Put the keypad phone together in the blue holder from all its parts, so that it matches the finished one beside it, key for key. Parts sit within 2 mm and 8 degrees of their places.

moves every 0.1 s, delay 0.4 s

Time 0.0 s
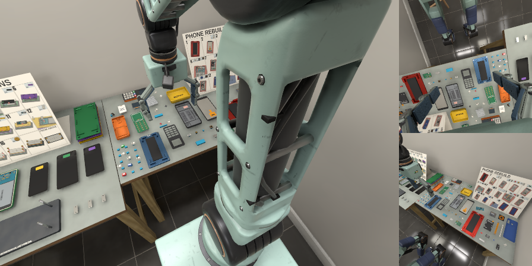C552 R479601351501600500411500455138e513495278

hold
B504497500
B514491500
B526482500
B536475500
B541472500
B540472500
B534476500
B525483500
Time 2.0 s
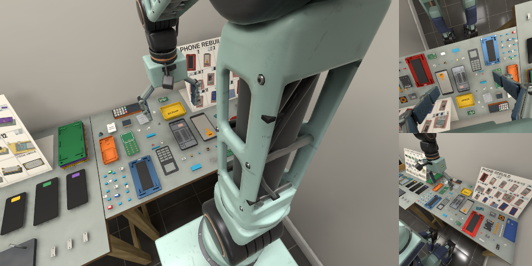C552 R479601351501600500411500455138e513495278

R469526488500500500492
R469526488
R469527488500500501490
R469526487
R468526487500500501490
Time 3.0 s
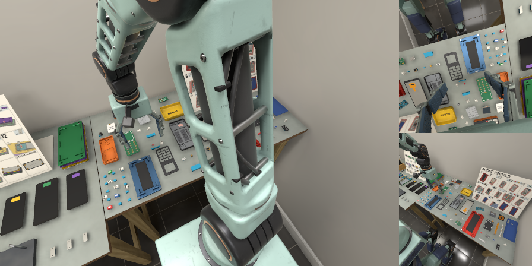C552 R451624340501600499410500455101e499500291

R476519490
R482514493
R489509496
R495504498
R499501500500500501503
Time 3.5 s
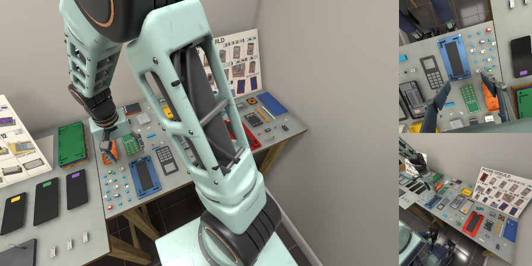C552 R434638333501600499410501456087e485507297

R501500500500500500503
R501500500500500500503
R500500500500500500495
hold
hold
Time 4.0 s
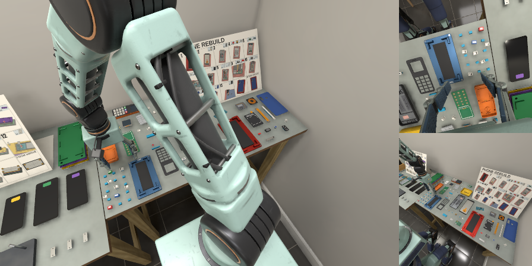C552 R429643331501600500410500455087e480509299

hold
R496501503
R492502507
R486503513
R482503517500500500503
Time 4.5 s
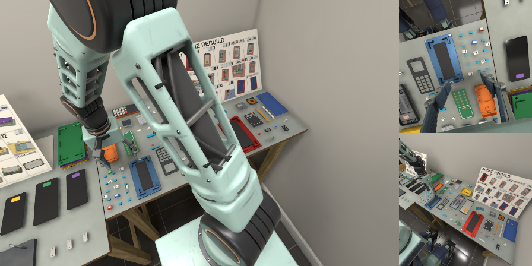C552 R429642331501600500410501456085e480509298

R479504519
R477505521500500500496
R476505522
R477505521
R480504519501500501500
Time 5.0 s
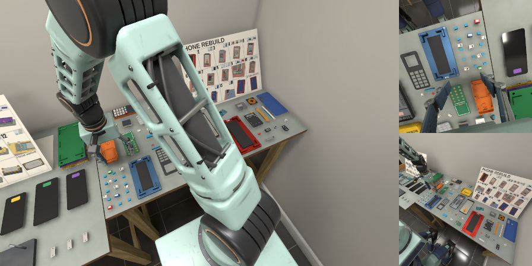C552 R423644336501600499410501455085e476513302

R482503517
R487503512
R491502508
R496501503
hold
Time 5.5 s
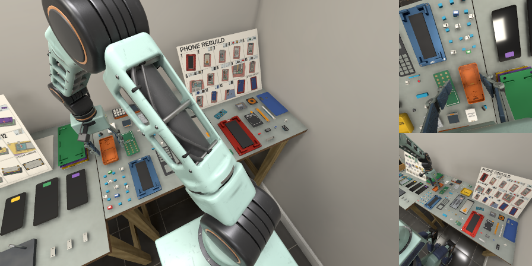C552 R411646347501600499410501456081e469522309

R500500500
R500500500500501500500
R500500500
hold
R500500500500500500497
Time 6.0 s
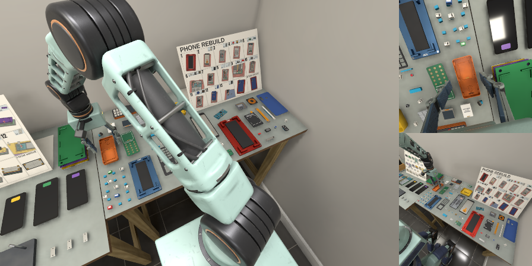C552 R407647350501600500410501455081e466526311

R499502500
R499504501500500500495
R498507501
R498509501500500500496
R498510500
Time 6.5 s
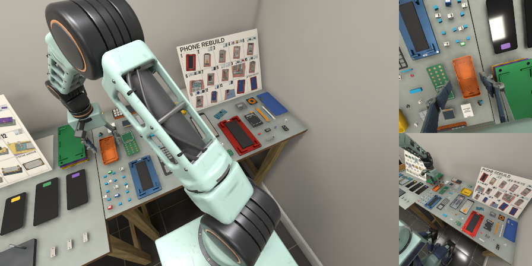C552 R407647350501600500410501456078e466526311

R498509500
R499507500
R499504500
hold
R500500500500500501503
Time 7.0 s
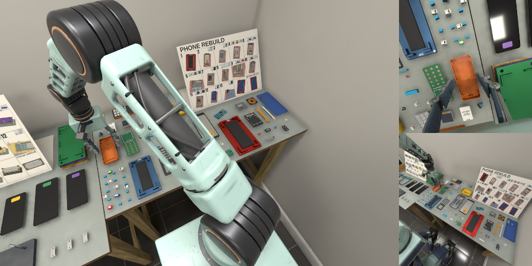C552 R406651351501600500410501456069e464528312

R500500500500500501503
R500500500500500500503
R500500500500500500495
hold
hold
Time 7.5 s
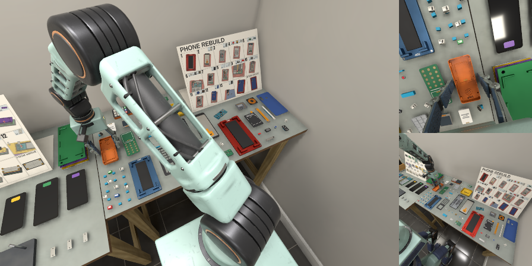C552 R406653351500600500410500456070e464529312

hold
R500500500500500500481
hold
hold
hold
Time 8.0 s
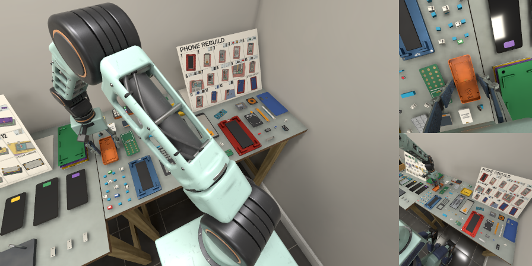C552 R406653351500600500410500456067e464529312

hold
hold
R500495500
R501489499
R503483498
R506481496
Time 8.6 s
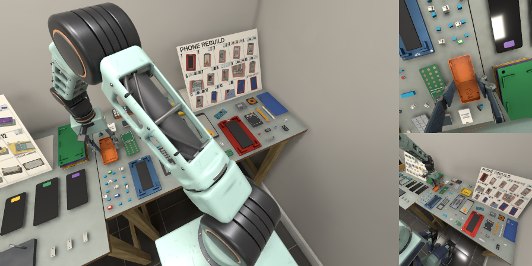C552 R406653351500600500410500456057e464529312

R514485491
R523493485
R527497482
R528498481
R529499480
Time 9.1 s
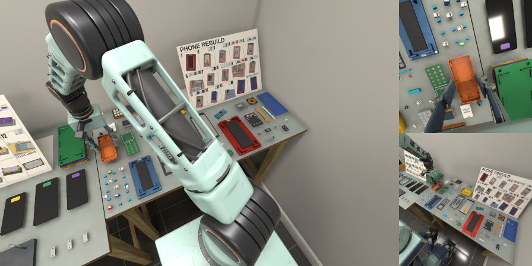C552 R407646350500600500410500456057e467525310

R529500481
R529500481
R529500481499500498500
R529499480
R528500481
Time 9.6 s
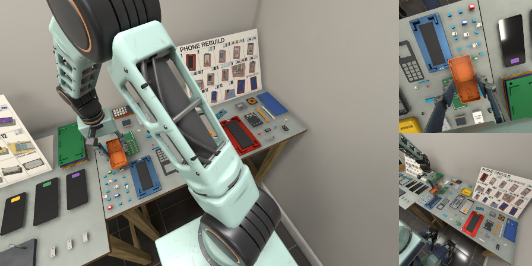C552 R421644341499600500410500456057e475515304

R527500481
R527501482
R522505485
R516509489
R510510494
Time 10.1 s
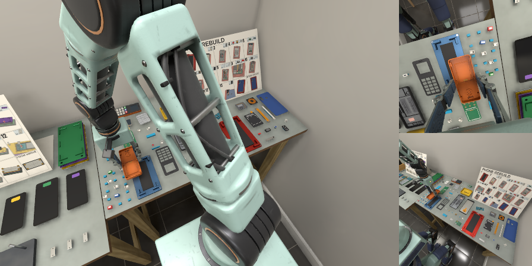C552 R437644330501600500410501456057e483508298

R506509497
R502505499
hold
hold
hold
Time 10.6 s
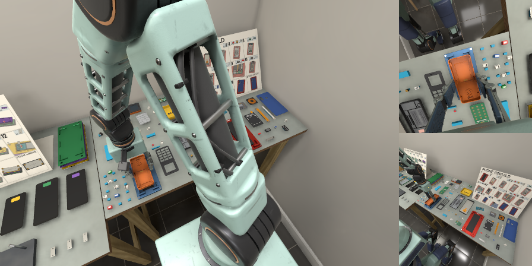C552 R447647323501600499410501456057e487505295

R499501500
R499501500501500501500
R500502500
R500502500
R500503500
R500503500
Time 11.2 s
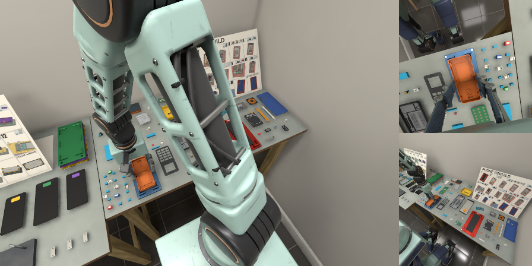C552 R447649323501600499410501456057e486505296

R500503500
R500503500
R500503500
R500500500
hold
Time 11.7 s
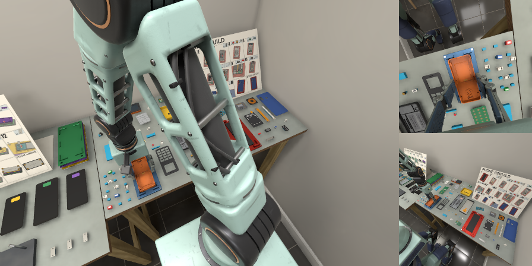C552 R447650323500600500410500456057e486506296

hold
hold
hold
hold
R500500499
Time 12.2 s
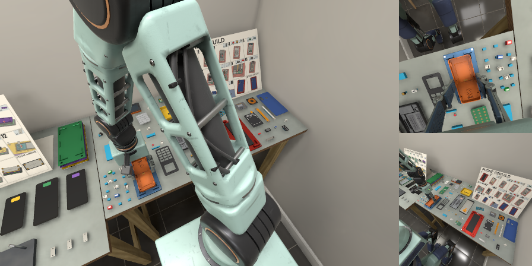C552 R447650323500600500410500456057e486506296

hold
R500500499
R500500499
R500501499
hold
R500502499
R500503499
R500500500
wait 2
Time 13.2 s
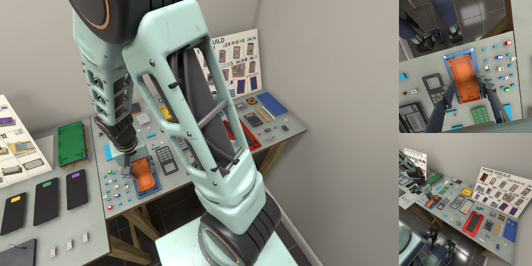C552 R447651323500600501410500456057e485506296

R500500499
hold
hold
hold
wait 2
R501501500
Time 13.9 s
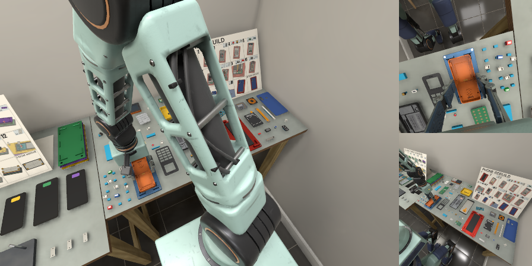C552 R447650323500600500410500456057e485506296

hold
R501502500
hold
R501502499
R500502499
R500503499
hold
R501502499
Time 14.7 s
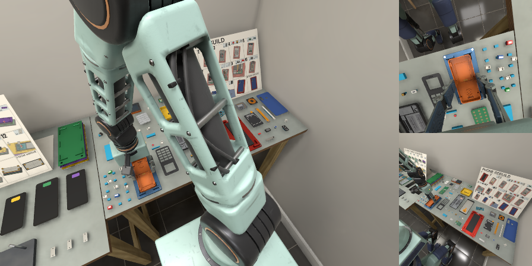C552 R448651323500600500410500456057e485506296

R501503499
hold
R500504499
hold
R500500500500500500500
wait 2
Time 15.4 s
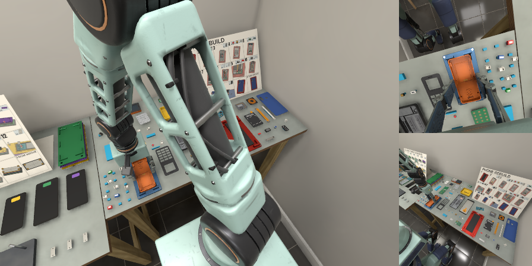C552 R447652323501600500410501457057e484507297

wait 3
R500500500500500501515
R501500500500500501510
hold
hold
R499500500
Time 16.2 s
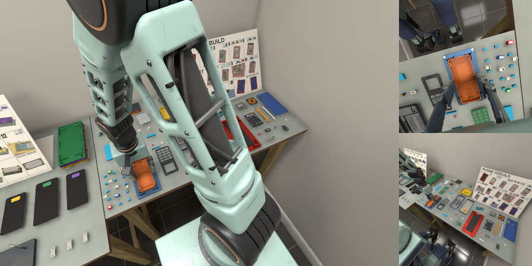C552 R448652323501600500410501457057e485507297

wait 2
R500494500
R500487500
R497479502500499500500
R493476505500497500500
R489482509500492502500
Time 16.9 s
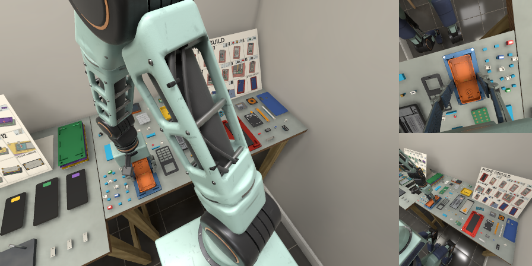C552 R448651323500600500410500457067e485506297

R485491513500487503500
R481496516500485504500
R478497517500485504500
R479498518501485505500
R479498518501485505500
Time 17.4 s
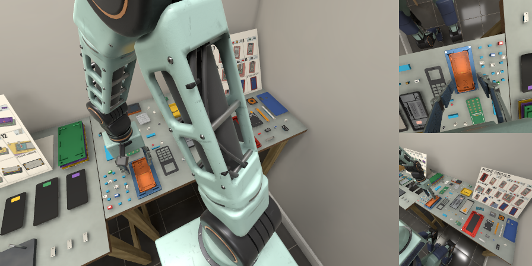C552 R444642326498600500414498449067e490503293

R479498518500484505500
R479498518500484504500
R480498518501485504500
R479497517501485505500
R478497518501485505500
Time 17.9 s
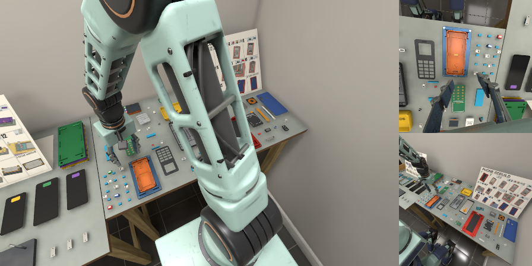C552 R433640335490600499433493427067e490506301

R479498518500485505500
R479499518500484504500
R479498518501484505500
R479497517501485505500
R480497517501485505500
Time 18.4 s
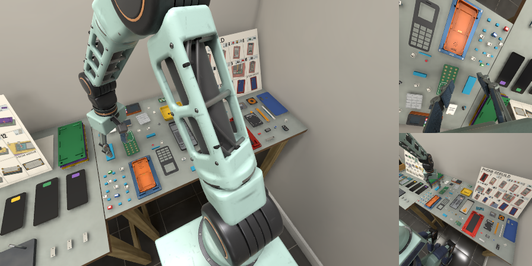C552 R421639345483599496457489410067e489511311

R479499518500485504500
R479501518500485504500
R480503517499485505500
R481505516498485506500
R482506517497486506500
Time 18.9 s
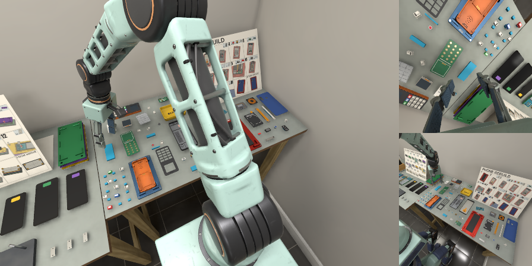C552 R410637354478597490487487402067e488520321

R482507518496486506500
R482507517496485506500
R483508517497485506500
R484507515498488505500
R486505512498490505500
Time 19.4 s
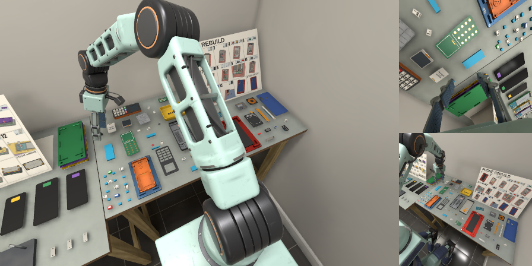C552 R400639363473594480516483403067e485534334

R491504509498492503500
R495503506499495502500
R496501502
R499500501
hold
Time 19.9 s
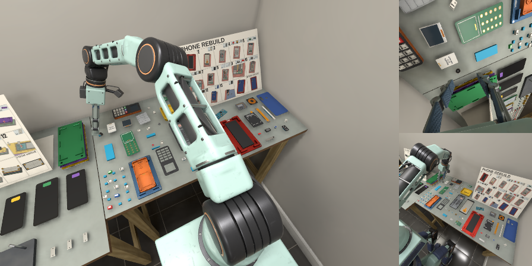C552 R392643371471590467540480410067e479554342

hold
R501500501501500499500
R502501502503500498503
R504502504505499496503
R506502505507499494503
